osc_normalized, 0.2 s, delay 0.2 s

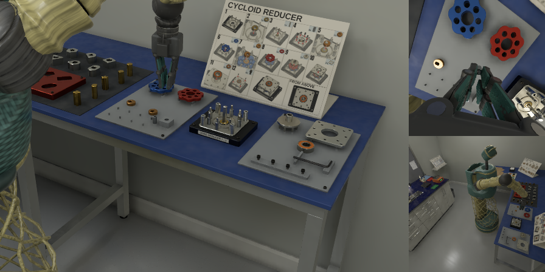R 649 -19 88, 0 1 -100, 48 -88 0, 11. Base. Camera -329 -1062 722, 64 58 -50, 69 -72 5

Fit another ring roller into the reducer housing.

[0.065, -0.266, 0.048, 0.003, -0.003, 0.174, 1.00, 0.000, 0.000, 0.000]
